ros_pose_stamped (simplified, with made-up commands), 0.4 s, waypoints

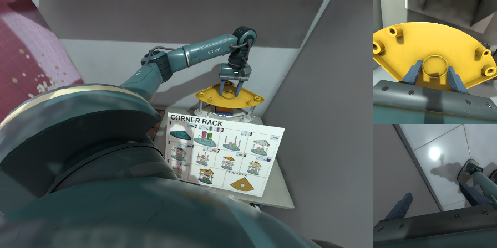R 32 -377 443, 1 -3 -100, -53 85 -3, 110. L 536 334 1076, 1 0 -100, -68 73 -1, 58. Base. Head 52 46. Camera 79 63 1387, 43 55 -72, 78 -62 0
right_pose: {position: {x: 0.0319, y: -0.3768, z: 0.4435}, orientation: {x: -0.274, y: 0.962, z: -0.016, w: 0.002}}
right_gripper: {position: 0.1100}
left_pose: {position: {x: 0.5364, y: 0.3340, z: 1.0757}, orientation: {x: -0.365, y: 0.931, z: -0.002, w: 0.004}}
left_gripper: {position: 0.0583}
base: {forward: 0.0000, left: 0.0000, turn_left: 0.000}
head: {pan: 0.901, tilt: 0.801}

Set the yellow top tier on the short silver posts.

right_pose: {position: {x: 0.0321, y: -0.3768, z: 0.4433}, orientation: {x: -0.274, y: 0.962, z: -0.015, w: 0.002}}
left_pose: {position: {x: 0.5360, y: 0.3348, z: 1.0722}, orientation: {x: -0.365, y: 0.931, z: -0.002, w: 0.000}}
left_gripper: {position: 0.0484}
base: {forward: 0.0001, left: 0.0000, turn_left: 0.000}
